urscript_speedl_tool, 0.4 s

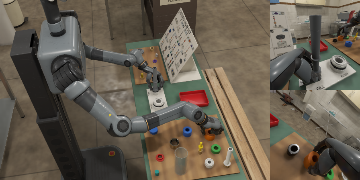R 283 1271 945, 0 100 0, 99 0 12, 46, tips 17 15 124, 26 78 125, 6 78 124, -14 43 56. L 22 1265 1279, 4 82 -57, -100 0 -6, 30, tips 18 -24 123, 26 -69 125, 6 -70 124, -13 -41 63. Base. Camera 1310, -5 70 71, 100 8 0

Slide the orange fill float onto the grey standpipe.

speedl(in_tool([0.000, 0.000, 0.000, 0.00, 0.00, 0.00]), a=5) # right
rq_move(173) # right
set_thumb([0.000, 0.000, 0.000]) # right
set_index([0.000, 0.000, 0.000]) # right
set_middle([0.000, 0.000, 0.000]) # right
set_ring([0.000, 0.000, 0.000]) # right
speedl(in_tool([-0.001, -0.001, 0.000, -0.31, 0.01, 0.45]), a=5) # left
rq_move(216) # left
set_thumb([0.002, -0.008, -0.007]) # left
set_index([-0.001, 0.002, -0.003]) # left
set_middle([0.000, 0.004, -0.003]) # left
set_ring([0.000, -0.001, -0.007]) # left
set_base([0.000, 0.000, 0.000])
